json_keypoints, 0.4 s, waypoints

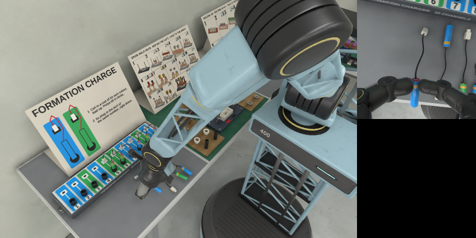R 495 -259 78, -1 -26 -97, -97 -23 7, 6, tips 0 -17 158, 30 101 174, 0 13 160, -30 100 173. Base. Camera 779 184 915, -48 -52 -70, -74 67 1
{"arm": {"points": [496.8, -227.8, 194.0, 508.1, -255.9, 77.1, 482.5, -261.9, 79.1], "thumb": [0.0, -17.0, 157.8], "index": [30.3, 100.7, 173.5], "middle": [0.0, 12.6, 160.1], "ring": [-30.3, 99.9, 173.3]}, "base": [0.0, 0.0, 0.000]}

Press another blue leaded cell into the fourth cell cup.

{"arm": {"points": [518.2, -210.1, 234.6, 548.7, -280.3, 141.6, 530.0, -287.3, 142.9], "thumb": [0.0, -13.0, 155.8], "index": [30.3, 100.7, 173.6], "middle": [0.0, 8.6, 158.1], "ring": [-30.3, 100.0, 173.3]}, "base": [0.2, 0.0, 0.000]}
